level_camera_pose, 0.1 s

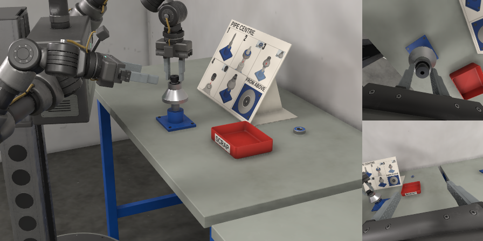R -99 432 1359, 88 29 37, 40 -4 -92, 110. L -33 587 1809, 0 100 0, 92 0 -39, 37. Base. Camera 754, -1 38 92, 100 2 0
R475608590588529537540496408110 L492647702500600500592500461037 B500500500

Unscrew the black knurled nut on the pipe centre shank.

L492647702500600500563500422037
